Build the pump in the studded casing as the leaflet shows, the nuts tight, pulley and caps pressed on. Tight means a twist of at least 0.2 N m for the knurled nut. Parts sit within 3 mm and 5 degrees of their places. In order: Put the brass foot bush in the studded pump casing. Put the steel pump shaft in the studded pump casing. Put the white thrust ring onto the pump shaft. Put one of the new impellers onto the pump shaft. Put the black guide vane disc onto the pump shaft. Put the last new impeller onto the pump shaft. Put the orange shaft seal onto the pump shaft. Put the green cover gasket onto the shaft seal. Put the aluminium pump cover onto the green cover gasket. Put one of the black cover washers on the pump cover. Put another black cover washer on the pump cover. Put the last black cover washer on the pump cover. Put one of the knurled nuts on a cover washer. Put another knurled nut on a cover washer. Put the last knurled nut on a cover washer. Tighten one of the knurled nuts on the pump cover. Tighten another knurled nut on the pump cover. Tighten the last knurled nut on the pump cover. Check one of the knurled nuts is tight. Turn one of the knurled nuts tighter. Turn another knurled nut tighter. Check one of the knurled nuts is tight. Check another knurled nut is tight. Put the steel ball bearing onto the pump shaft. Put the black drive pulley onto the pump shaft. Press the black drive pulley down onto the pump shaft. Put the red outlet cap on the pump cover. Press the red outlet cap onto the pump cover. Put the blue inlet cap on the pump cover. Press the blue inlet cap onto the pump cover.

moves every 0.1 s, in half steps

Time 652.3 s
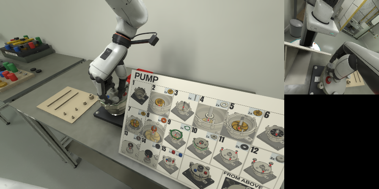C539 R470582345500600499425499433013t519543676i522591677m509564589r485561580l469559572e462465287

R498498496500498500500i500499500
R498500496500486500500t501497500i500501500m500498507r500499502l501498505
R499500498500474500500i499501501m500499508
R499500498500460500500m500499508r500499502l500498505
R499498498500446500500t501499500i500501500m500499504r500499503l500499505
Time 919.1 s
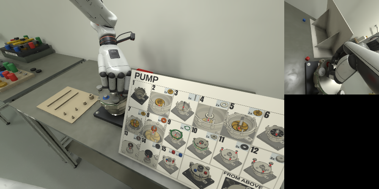C539 R475586355490599488542493410000t525551654i526578656m509563594r486560583l468558575e452474301

hold
hold
hold
hold
hold
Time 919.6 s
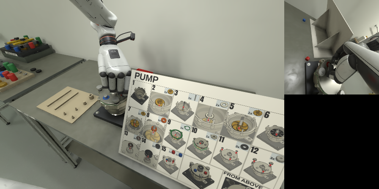C539 R475586355490599488542493410000t525551654i526578656m509563594r486560583l468558575e452474301

hold
hold
hold
hold
hold
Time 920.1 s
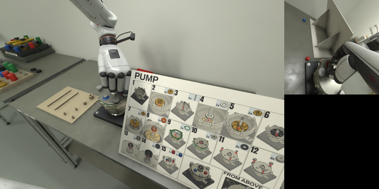C539 R475586355490599488542493410000t525551654i526578656m509563594r486560583l468558575e452474301

hold
hold
hold
hold
hold
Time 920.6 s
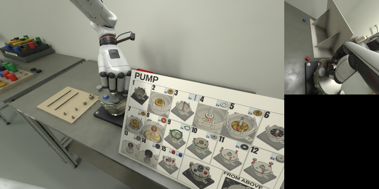C539 R475586355490599488542493410000t525551654i526578656m509563594r486560583l468558575e452474301

hold
hold
hold
hold
hold
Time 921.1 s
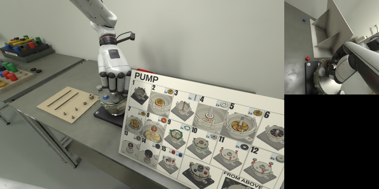C539 R475586355490599488542493410000t525551654i526578656m509563594r486560583l468558575e452474301

hold
hold
hold
hold
hold
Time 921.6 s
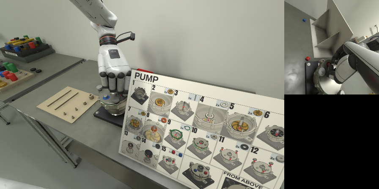C539 R475586355490599488542493410000t525551654i526578656m509563594r486560583l468558575e452474301

hold
hold
hold
hold
hold
